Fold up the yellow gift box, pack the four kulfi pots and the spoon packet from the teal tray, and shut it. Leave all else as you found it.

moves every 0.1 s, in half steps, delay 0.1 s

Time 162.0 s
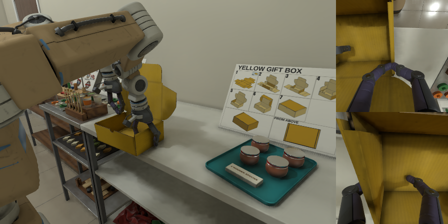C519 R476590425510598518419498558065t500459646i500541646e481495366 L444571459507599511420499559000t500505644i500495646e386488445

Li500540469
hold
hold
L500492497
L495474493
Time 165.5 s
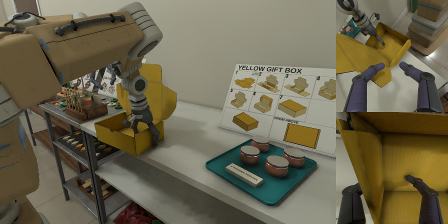C519 R476590426510598518419498558064t500459646i500540646e481495366 L432541466537580452407536489034t500526646i500475646e363484461

L497468519468476494500t500502500i500498500e492514509
Ri500508503 L505468515470476492500
L509470514468476491500
L515472510468476491500
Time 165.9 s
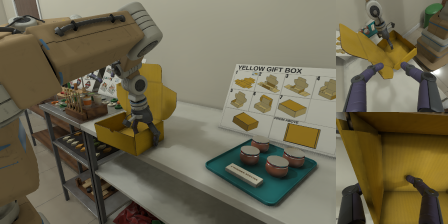C519 R476590426510598518419498558064t500459646i500540646e481495366 L432535471549566443413536466039t500528646i500473646e361487463

L519474509468476494500e489526512
Ri500509503 L520474507468476494500e485528514
L522474506470476492500e480534517
L522474506470476492500e476538516
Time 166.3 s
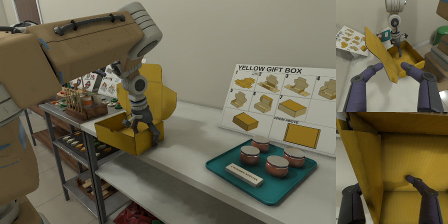C519 R476590426510598518419498558064t500459646i500540646e481495366 L436529473563549439423529444039t500528646i500472647e359492465

L523472504470478492500e469542521
L527474502470478492500e469550518
L532478496473478492500e481558513
Ri500510502 L550496480481484494500t500495499i500507498
